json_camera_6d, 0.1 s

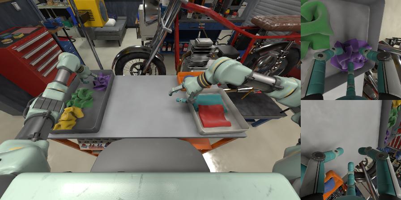R 135 -29 539, -52 31 79, -50 -87 1, 44, tips 0 -30 146, 26 15 146, -26 15 146. L -458 -168 765, -12 17 98, -48 -87 9, 46, tips 0 31 147, 27 -16 147, -27 -15 147. Base. Head 0 52. Camera 1488, 0 -61 -79
{"right": {"position": [0.135, -0.029, 0.539], "rotation": [-0.691, 0.388, -0.610, -0.498, -0.867, 0.014], "gripper": 0.044, "thumb": [0.000, -0.030, 0.146], "index": [0.026, 0.015, 0.146], "middle": [-0.026, 0.015, 0.146]}, "left": {"position": [-0.458, -0.168, 0.765], "rotation": [-0.867, 0.461, -0.187, -0.483, -0.871, 0.093], "gripper": 0.046, "thumb": [0.000, 0.031, 0.147], "index": [0.027, -0.016, 0.147], "middle": [-0.027, -0.015, 0.147]}, "base": [0.000, 0.000, 0.000], "head": [0.000, 0.907]}

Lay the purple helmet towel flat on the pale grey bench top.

{"right": {"position": [0.136, -0.029, 0.539], "rotation": [-0.691, 0.387, -0.610, -0.498, -0.867, 0.014], "gripper": 0.044, "thumb": [0.000, -0.030, 0.146], "index": [0.026, 0.015, 0.146], "middle": [-0.026, 0.015, 0.146]}, "left": {"position": [-0.459, -0.162, 0.790], "rotation": [-0.946, 0.275, -0.169, -0.296, -0.949, 0.111], "gripper": 0.046, "thumb": [0.000, 0.031, 0.147], "index": [0.027, -0.016, 0.147], "middle": [-0.027, -0.016, 0.147]}, "base": [0.000, 0.000, 0.000], "head": [-0.001, 0.907]}
